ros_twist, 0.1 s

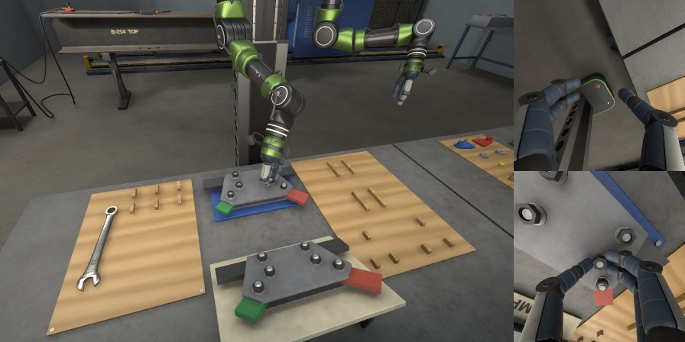R 570 -169 53, -3 2 -100, -70 71 3, 16, tips 0 -17 145, 12 16 146, -12 15 147. L 349 452 164, -1 0 -100, 83 -56 0, 55, tips 0 37 146, 12 -35 146, -12 -36 146. Base. Camera 1085 -387 537, -73 25 -63, 29 96 4

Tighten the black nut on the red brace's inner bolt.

right_twist: {linear: {x: 0.006, y: 0.000, z: -0.008}, angular: {x: 0.02, y: 0.00, z: -2.00}}
right_gripper: {position: 0.004}
right_thumb: {thumb_x: 0.000, thumb_y: 0.123, thumb_z: -0.040}
right_index: {index_x: 0.000, index_y: -0.093, index_z: -0.020}
right_middle: {middle_x: 0.000, middle_y: -0.094, middle_z: -0.030}
left_twist: {linear: {x: 0.000, y: 0.000, z: 0.000}, angular: {x: 0.00, y: 0.00, z: 0.00}}
left_gripper: {position: 0.055}
left_thumb: {thumb_x: 0.000, thumb_y: 0.000, thumb_z: 0.000}
left_index: {index_x: 0.000, index_y: 0.000, index_z: 0.000}
left_middle: {middle_x: 0.000, middle_y: 0.000, middle_z: 0.000}
cmd_vel: {linear: {x: 0.000, y: 0.000}, angular: {z: 0.00}}
